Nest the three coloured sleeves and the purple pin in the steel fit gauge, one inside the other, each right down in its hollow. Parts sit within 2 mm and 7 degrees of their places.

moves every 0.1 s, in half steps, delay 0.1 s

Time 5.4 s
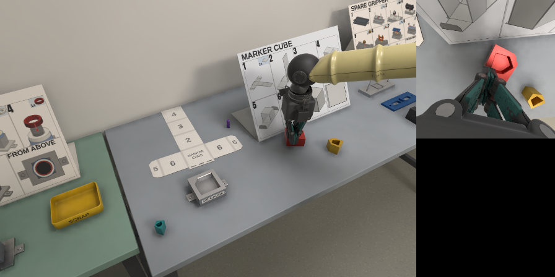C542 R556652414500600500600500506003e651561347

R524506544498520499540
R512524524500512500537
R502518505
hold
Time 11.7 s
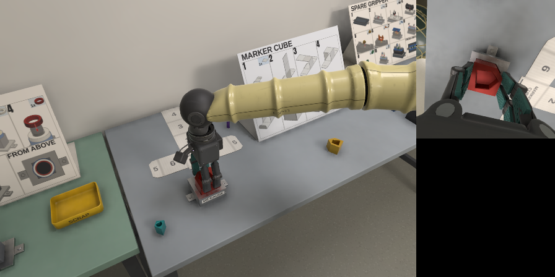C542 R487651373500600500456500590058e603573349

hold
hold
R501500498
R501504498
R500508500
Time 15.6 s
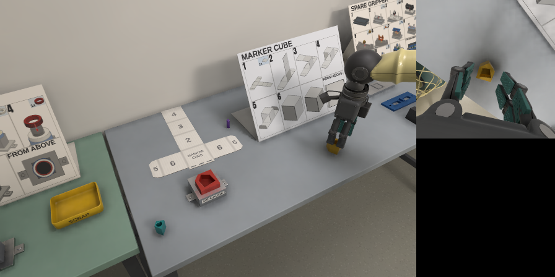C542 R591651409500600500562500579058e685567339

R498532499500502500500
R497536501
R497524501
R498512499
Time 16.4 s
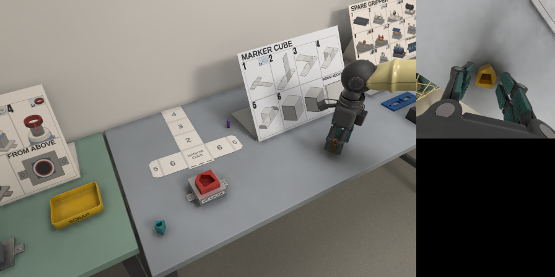C542 R591658409500600500562500578058e685570340

R498498499500500500460
R498498499500500500464
hold
hold
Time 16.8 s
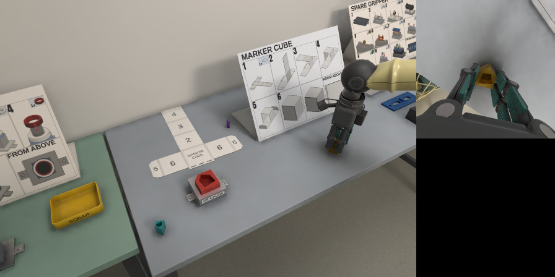C542 R591657409500600500562500578035e685570340

hold
R500500500
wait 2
R500478500
R500458500
R500448500
R499454497
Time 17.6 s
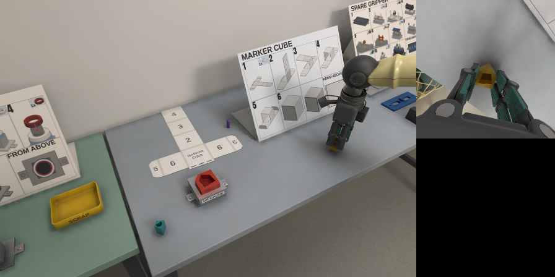C542 R591653410500600500562500578035e685568339

R498472499
hold
hold
hold
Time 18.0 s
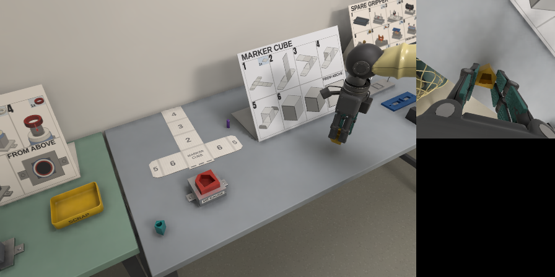C542 R591647409500600500562500578035e685565338

hold
R490476497
R477454492500502500500
R445444480500504500500
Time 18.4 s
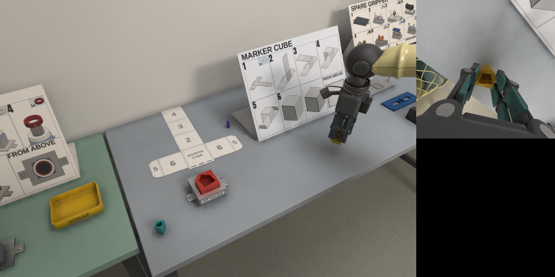C542 R590646409500600500562500578035e685565338

R414452466500506500500e449474512
R390466460501506498500e432478518
R384484459500508500500
R380492457500510500500
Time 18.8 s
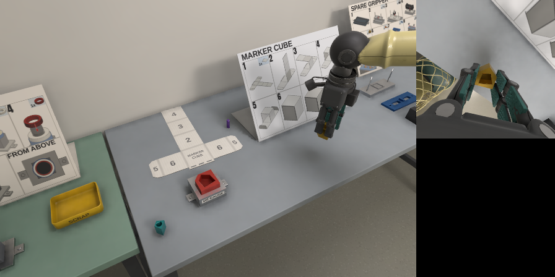C542 R574636403500600500565500576035e674559340

R381494456500510500500
R381494456500508500500
R380494457501510503500
R380494457501510503500
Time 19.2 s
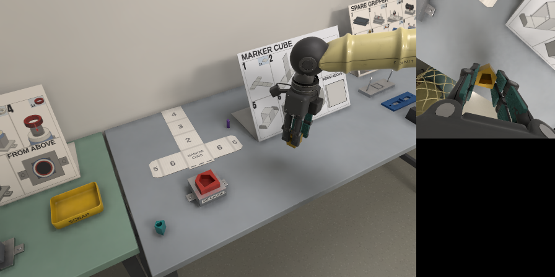C542 R548634394501600500571499571035e655555344

R380494457500510500500
R383496457500510500500
R383496457501510503500
R385496458501508503500
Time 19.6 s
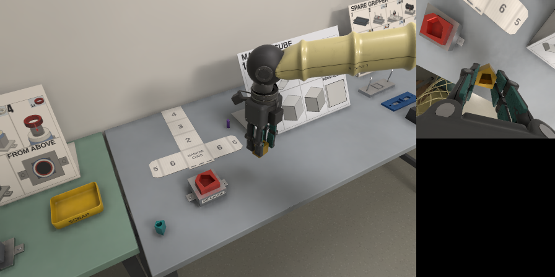C542 R522634385501600500576500565035e633553346

R385500456500508500500
R389510458500508500500
R400524463502506501500
R432538475
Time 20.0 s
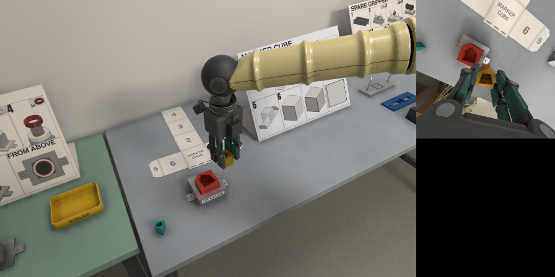C542 R498634376501600499580500560035e611554344

R465544489501502503500
R488536496
R498520499
R499508497500500500500
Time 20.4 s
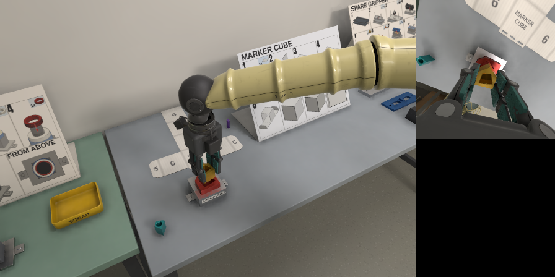C542 R488642373500600500581500559035e602559344

hold
hold
hold
R500500500
R500504500
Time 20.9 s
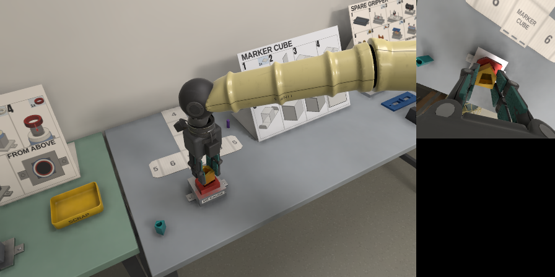C542 R487643372500600500581500559035e601559344

R498510499
R498514499
R500514500
R500510500
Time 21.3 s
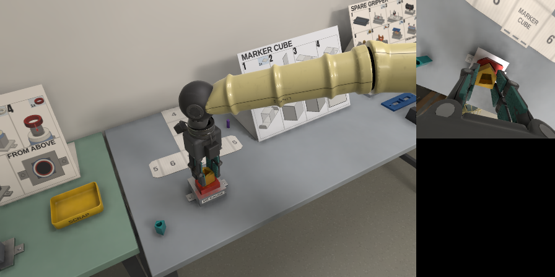C542 R487646372500600500581500559035e601560344

hold
R501500498
hold
R500500500
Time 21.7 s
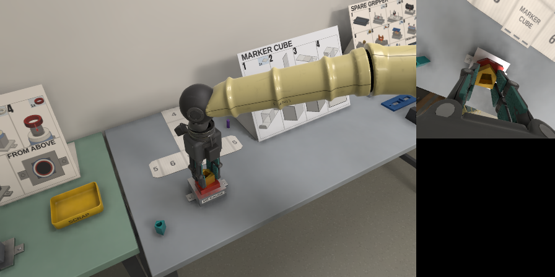C542 R487647372500600500581500559035e601561345

hold
R500502500500502500500
R500506500
R500510500
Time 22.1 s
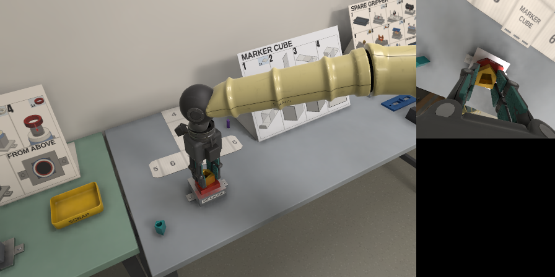C542 R487647372500600500581500558035e601561345

R500510500
R500508500
R501506498500500500515
hold
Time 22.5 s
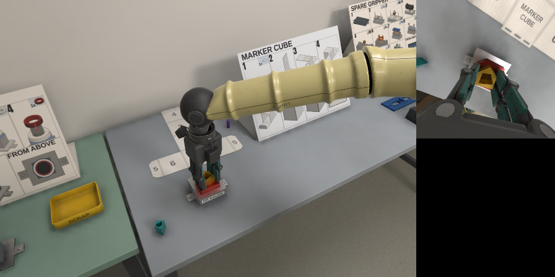C542 R487649372500600500582500558035e601562345

R498502499
hold
hold
hold
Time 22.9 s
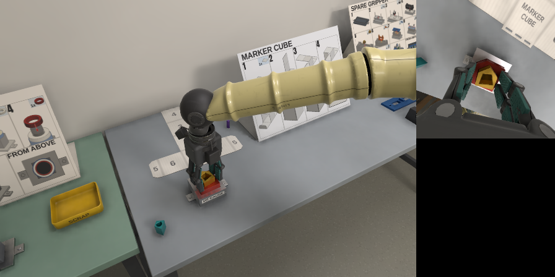C542 R487650372500600500582500558051e600562345

R503476499
R505454496500500500491
R511450479
R522466457
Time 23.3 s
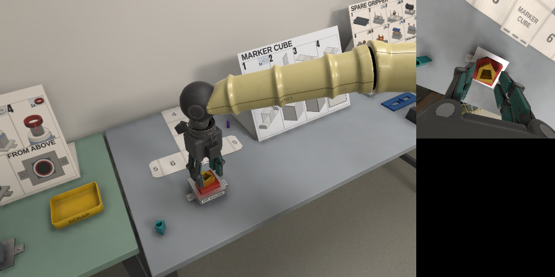C542 R488644371500600500582500558046e602560344

R534488439
R539504430
R534510439
R521508459
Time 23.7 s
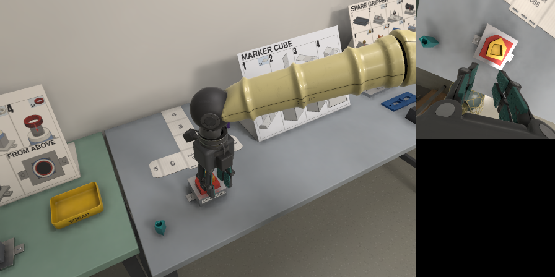C542 R495642358500600500582500558042e609553343

R510504481
hold
R500500500
hold
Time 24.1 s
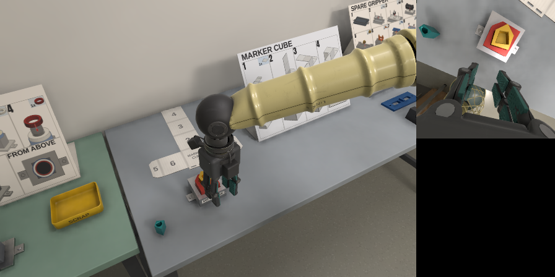C542 R497643355500600500582500558042e612551343

B500500501
B500500510
B500500527
R496500498 B500500545
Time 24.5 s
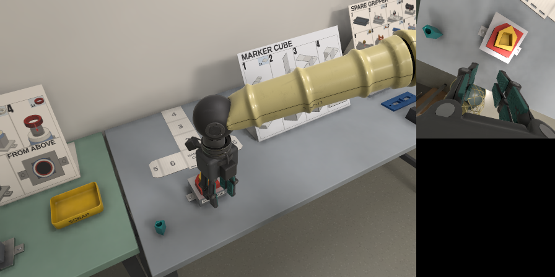C542 R494643353500600500580500560042e610551344

R495502497 B500500556
R496500498 B500500560
B500500556
B500500544
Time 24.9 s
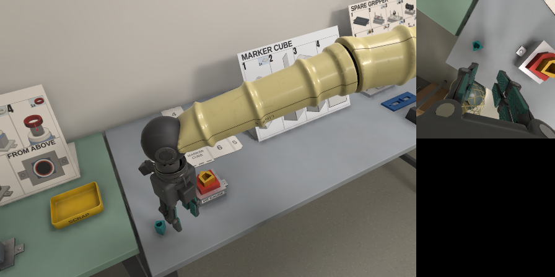C542 R470643337500600500570500572042e589551347

B500500527
hold
R505500503
R504500502
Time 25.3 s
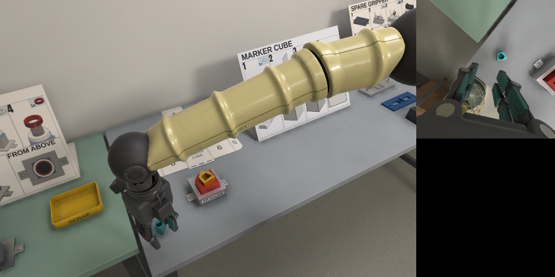C542 R461643329500600500565500576042e575551347

hold
hold
R496502507500514500500
R491506513500532500500
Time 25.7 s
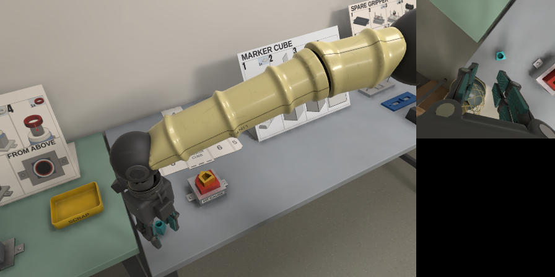C542 R462643330500600500565500576042e576551347

R486508518500552500500
R485510519500564500500
R485510519500568500500
R487512520500568500500
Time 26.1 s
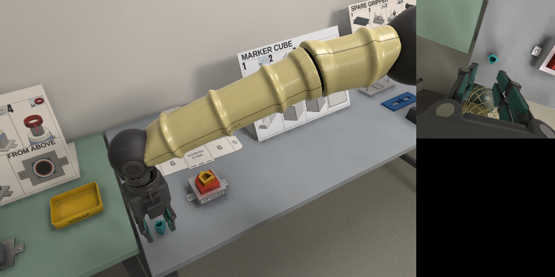C542 R459645334500600500590500544042e573550345

R488512519500562500500
R489512512500554500500
R491514509502546501500
R494516508502540501500
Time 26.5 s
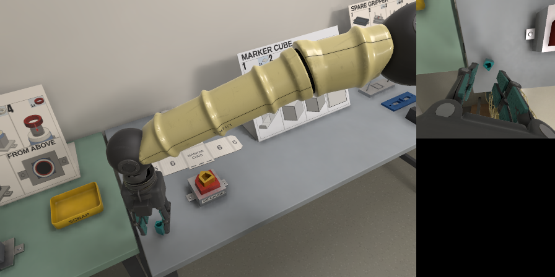C542 R457648337500600499600500501042e570548342

R497516505500528500500
R499514502500516500500
hold
hold
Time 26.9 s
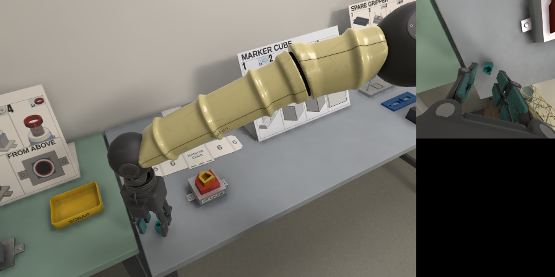C542 R456651338500600500598500482042e568548341

R501500498500500500500
R500500500
R500502500
R500516500
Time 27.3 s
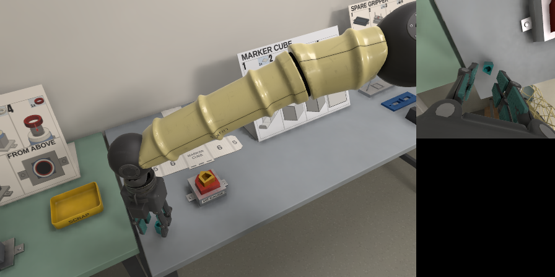C542 R456651338500600500598500482042e567548341

R500530500
R500530500
R500522500
hold
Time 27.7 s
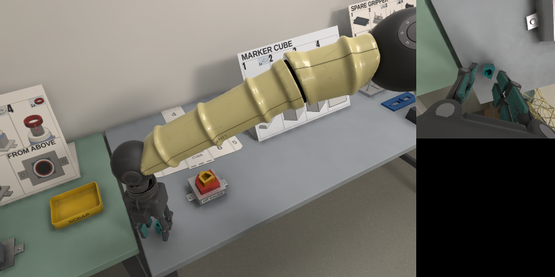C542 R456656338500600500598500482042e566550341

R500502500
R500500500500500500460
R500500500500500500460
R500500500500500500460
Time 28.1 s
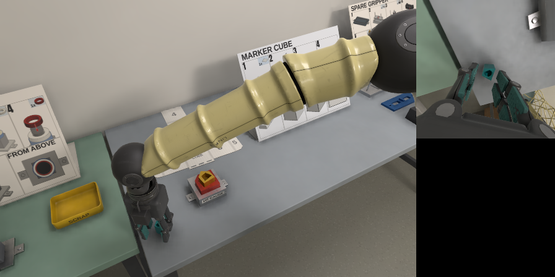C542 R456657338500600500598500482035e566551342

hold
hold
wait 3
R501478498
R501456498
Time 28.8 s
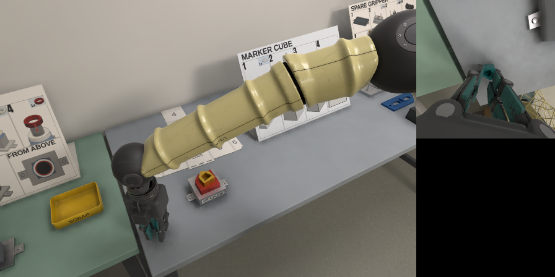C542 R456657338500600500598500482019e566551342

R501448498
R501456498
R498474499
R500490500
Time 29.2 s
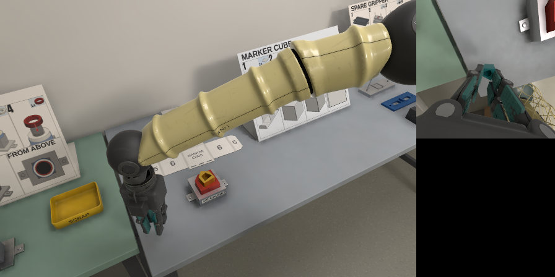C542 R456648338500600500598500482019e568546340

R500500500
hold
R500496500
R503472504500506500500
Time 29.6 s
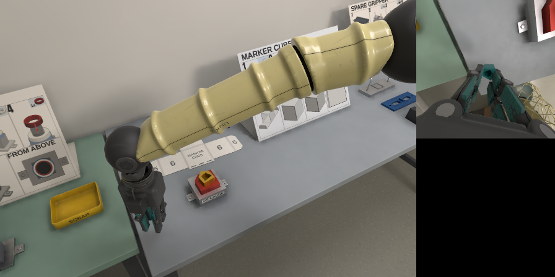C542 R456647338500600500598500482019e568546340

R511448513500514500500
R532432535500526500500
R553432559500534500500
R570448582500542500500
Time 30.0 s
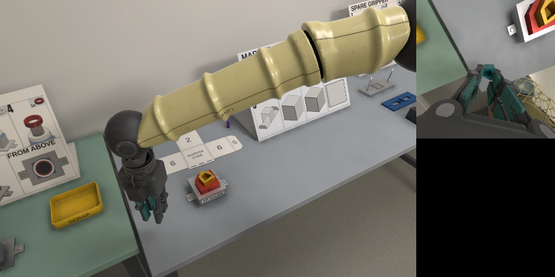C542 R459637342500600500596500472019e573540339

R581468595501548498500
R583492596499546497500
R577510590500540500500
R557532568500530500500
